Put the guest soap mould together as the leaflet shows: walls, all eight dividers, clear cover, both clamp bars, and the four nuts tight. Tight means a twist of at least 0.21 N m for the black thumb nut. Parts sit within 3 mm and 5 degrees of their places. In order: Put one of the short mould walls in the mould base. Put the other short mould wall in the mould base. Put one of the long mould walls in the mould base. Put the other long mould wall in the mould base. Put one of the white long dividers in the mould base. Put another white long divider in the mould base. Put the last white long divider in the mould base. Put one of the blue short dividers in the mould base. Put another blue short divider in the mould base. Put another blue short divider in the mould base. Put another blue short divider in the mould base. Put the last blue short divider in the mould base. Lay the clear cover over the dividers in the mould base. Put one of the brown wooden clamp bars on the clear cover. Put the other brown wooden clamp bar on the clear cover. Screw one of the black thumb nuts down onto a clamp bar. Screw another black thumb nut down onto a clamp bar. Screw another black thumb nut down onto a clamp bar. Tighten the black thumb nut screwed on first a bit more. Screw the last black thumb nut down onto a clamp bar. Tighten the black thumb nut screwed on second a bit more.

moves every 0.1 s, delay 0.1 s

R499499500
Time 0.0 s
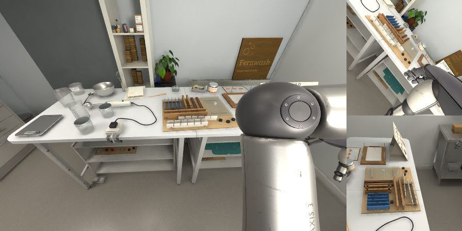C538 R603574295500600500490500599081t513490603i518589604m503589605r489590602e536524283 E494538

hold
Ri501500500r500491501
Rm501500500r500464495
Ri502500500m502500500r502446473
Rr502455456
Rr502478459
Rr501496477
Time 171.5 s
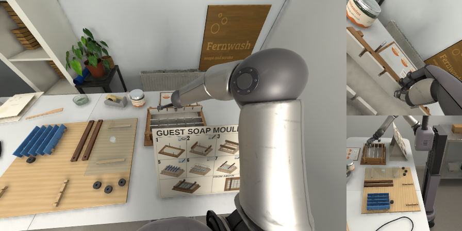C548 R504615363502600507498493600000t513535604i520546605m506546605r492536547e535524289 E494549

R499503499500500502500
R500503499t502512495i499495498m498491495
R500503499500500502500
R500504499
R500502499500500501500m500493496
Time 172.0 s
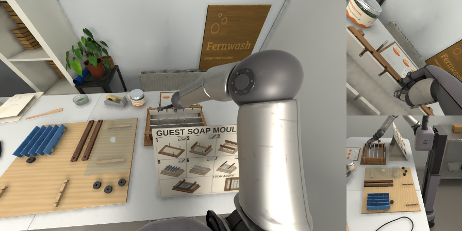C548 R503617363500600507498493600000t513534604i520546605m504546605r492536547e535524289 E494549

R500501499
hold
hold
R500504499
R500509499
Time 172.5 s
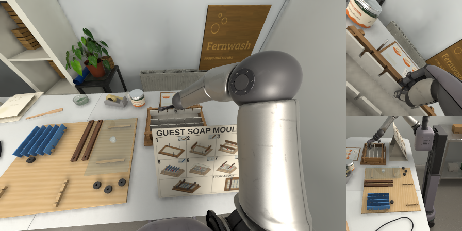C548 R503617363499600507498493600000t513534604i520546605m504546604r492536547e535525290 E494549

R500514499
R500515499
R500514499
R500512499
R500508499
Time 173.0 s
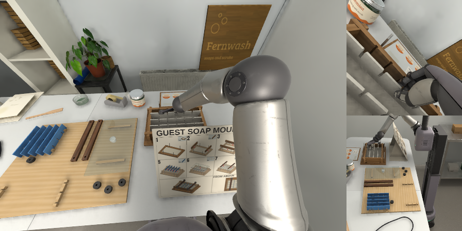C548 R504623363499600507498493600000t513534604i520546605m504546604r492536547e535527292 E494549

hold
hold
R499500499499500500500
Rt501513496m500493497
hold
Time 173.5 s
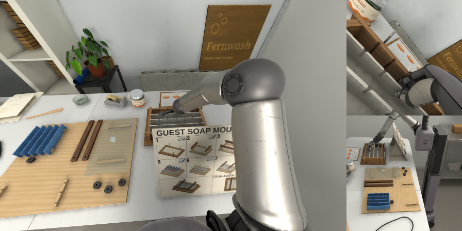C548 R504625363499600507498493600000t513534604i520546605m504546604r492536547e535529293 E494549

hold
Rt501509497i499496499m500494498
Rt500503499i500498500m500498499
Rt500499500i500501500m500501500
R499498499t500498500i500502500m500502500
R499488500t500497500i500503500m500503500
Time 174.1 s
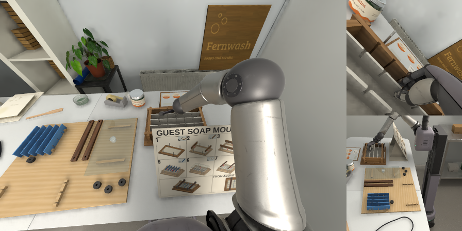C548 R504625363499600506498494600001t513534605i520546605m505547605r492536547e534529293 E494549

R499475500t500496500i500504500m500504500
R500460502501503500500t500492500i500506500m500507500r500499504
R501453503500506500500m500504500
R503458506499512500500m500503500r500499504
R504469510498516500500i500502500r500499505
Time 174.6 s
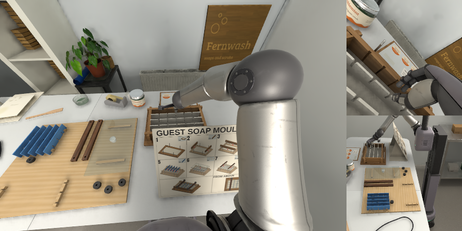C548 R504616363499600507500493600012t513528605i520552605m505553605r492535549e535523288 E494549

R505482513498520500500
R505490515498521500500
R505496515498522500500r500500502
R505498515499522501500
R506499515499522501500e484514511
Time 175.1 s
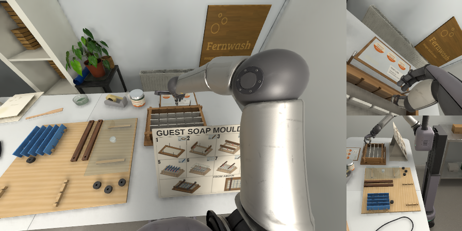C548 R507606369501600503528497596018t513525605i520555605m505555605r492534555e536524289 E494549

R506499515499522501500
R506500514498522500500
R505499513499520500500
R504499511499517500500
R503499508499513500500
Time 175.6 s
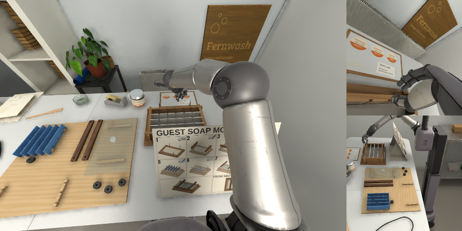C548 R509606376500600501557499582018t513524605i520555605m505555605r492534556e530531294 E494549

hold
R500500501
hold
hold
hold
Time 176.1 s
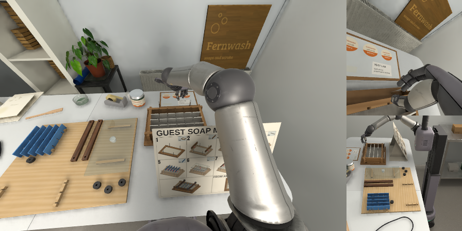C548 R510606378500600500566500575018t513524605i520555605m505555605r492534556e528535297 E494549

B499503500
B496512500
B492525500
B489538500
B486549500
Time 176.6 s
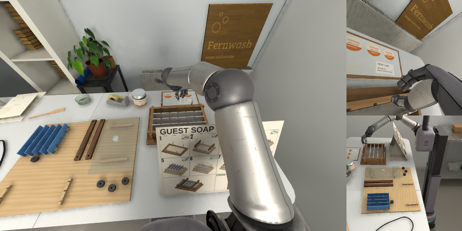C549 R509606378500600500566501575018t513524605i520555605m505555605r492534556e528535297 E494549

B483557500
B481562500
R501499499 B481563500
B481562500
B482557500
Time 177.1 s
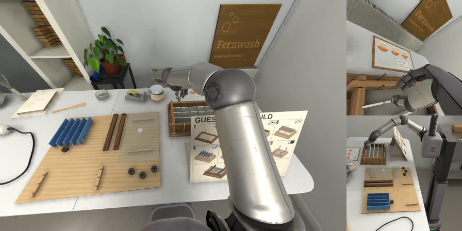C548 R510606378500600500566500575018t513524605i520555605m505555605r492534556e531535298 E494549

B485550500
B488539500
B492527500
B496514500
B499507500
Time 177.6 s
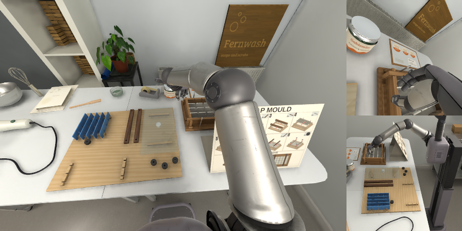C548 R511605378501600500566500575018t513524605i520555605m505555605r492534556e530535298 E494549

B500509500
B500518500
B501528500
B501537500
B501545500
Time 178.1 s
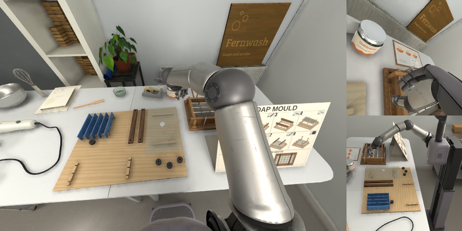C548 R509606378500600500566500575018t513524605i520555605m505555605r492534556e529535297 E494549

B501553500
B502559500
B502564500
B502568500
B502572501
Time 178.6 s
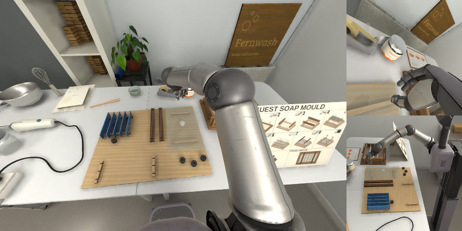C548 R510606378500600500566500575018t513524605i520555605m505555605r492534556e531535297 E494549

B502574501
B501575500
B501574500
B502572500
B502569500
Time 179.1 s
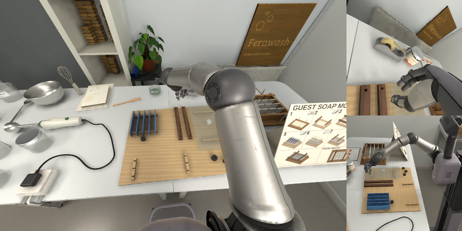C548 R510606378500600500566500575018t513524605i520555605m505555605r492534556e532535297 E494549

B502566500
B502561500
B502555500
B501547500
B501539500
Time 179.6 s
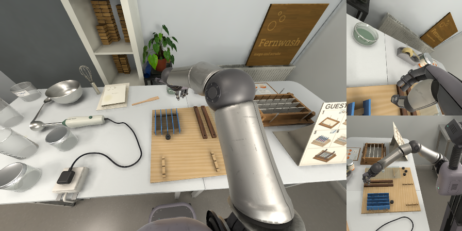C548 R510606378500600500566500575018t513524605i520555605m505555605r492534556e532535297 E494549

B501531500
B500523500
B500513500
hold
hold
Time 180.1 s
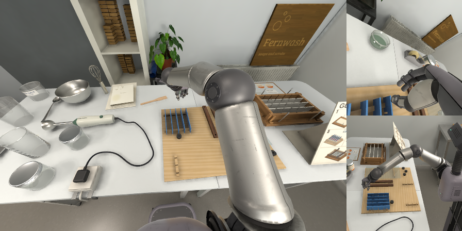C548 R510606378500600500566500575018t513524605i520555605m505555605r492534556e530535297 E494549

hold
hold
hold
R501499496500504500500
R506499493500509500500
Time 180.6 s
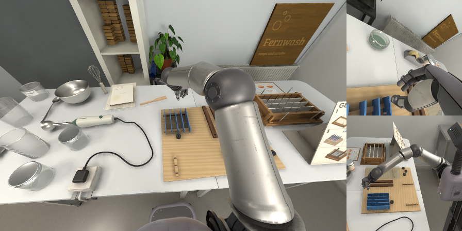C548 R510606378500600500566500575018t513524605i520555605m505555605r492534556e528535297 E494549

R511499490500515500500
R513498488500518500500
R514498486500521500500
R515498485500522500500
R516499485500522499500
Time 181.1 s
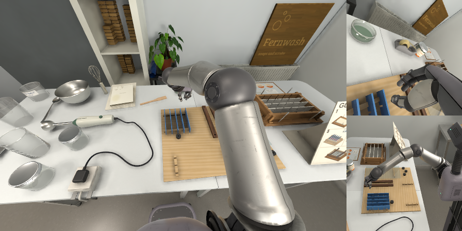C548 R514605375500600500580500560018t513524605i520555605m505555605r492534556e528534296 E494549

R516500485500522499500
R515502485500522499500
R515504486500522500500
R514508487500521500500e498504502
R513513488500519500500e498506504
